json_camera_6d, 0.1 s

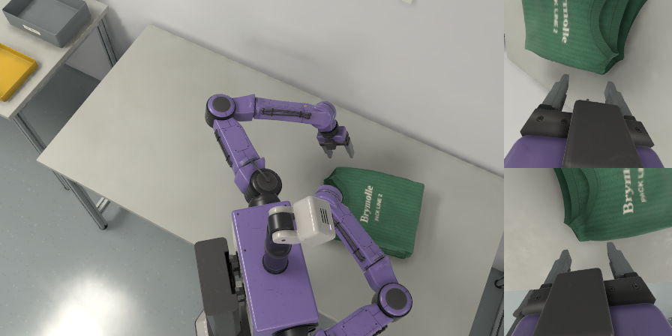R 260 167 1712, 18 33 92, 96 16 -25, 70. L 316 -53 1826, 41 58 70, -86 0 50, 70. Base. Camera 2582, 1 -45 -89
{"right": {"position": [0.260, 0.167, 1.712], "rotation": [0.226, -0.929, 0.292, 0.957, 0.156, -0.245], "gripper": 0.070}, "left": {"position": [0.316, -0.053, 1.826], "rotation": [-0.291, 0.813, -0.505, -0.865, 0.003, 0.502], "gripper": 0.070}, "base": [0.000, 0.000, 0.000]}

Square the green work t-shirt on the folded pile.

{"right": {"position": [0.280, 0.160, 1.679], "rotation": [0.240, -0.921, 0.308, 0.959, 0.175, -0.222], "gripper": 0.076}, "left": {"position": [0.338, -0.066, 1.796], "rotation": [-0.283, 0.815, -0.505, -0.905, -0.052, 0.422], "gripper": 0.076}, "base": [0.000, 0.000, 0.000]}
